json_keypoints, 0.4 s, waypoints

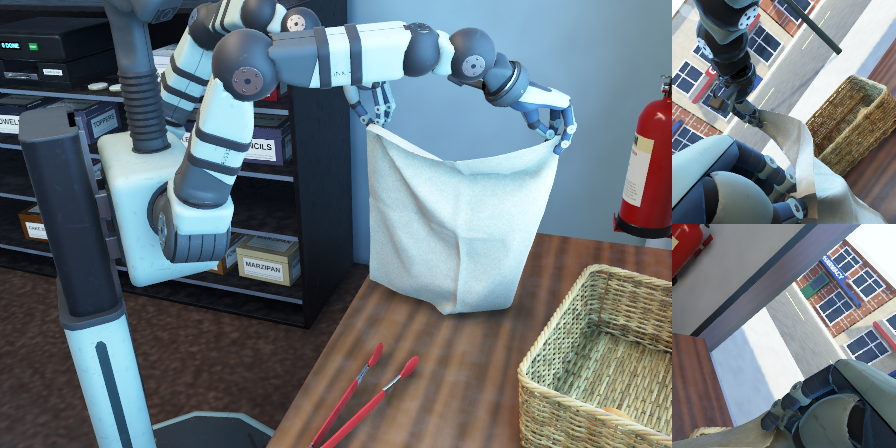R 574 -433 355, 26 -6 -96, 93 -24 26, 0, tips 11 53 97, 18 40 103, 2 49 106, -11 41 102. L 387 -233 361, 16 -21 -96, -58 77 -27, 0, tips 13 -36 103, 18 -47 105, 4 -45 104, -10 -42 102. Camera -61 -1083 673, 36 81 -46, 91 -42 -4
{"right": {"points": [543.6, -426.1, 470.8, 564.9, -431.1, 352.4, 583.6, -435.9, 357.6], "thumb": [10.7, 52.7, 96.7], "index": [17.6, 40.3, 103.2], "middle": [2.1, 49.4, 106.5], "ring": [-10.6, 41.3, 102.4]}, "left": {"points": [366.8, -207.3, 476.2, 380.8, -225.3, 357.9, 392.4, -240.6, 363.3], "thumb": [12.9, -36.3, 103.1], "index": [17.8, -46.7, 105.3], "middle": [3.5, -45.3, 104.1], "ring": [-10.4, -41.9, 102.3]}}

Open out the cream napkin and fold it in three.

{"right": {"points": [517.9, -446.8, 514.2, 544.7, -453.3, 397.0, 563.0, -458.3, 403.2], "thumb": [13.7, 50.5, 98.4], "index": [16.6, 37.5, 101.9], "middle": [4.1, 40.8, 102.6], "ring": [-10.6, 41.2, 102.4]}, "left": {"points": [341.9, -224.3, 521.6, 358.2, -247.6, 404.5, 369.3, -263.4, 411.0], "thumb": [13.8, -42.9, 100.9], "index": [16.8, -41.0, 102.9], "middle": [3.6, -44.0, 103.4], "ring": [-10.4, -41.8, 102.3]}}
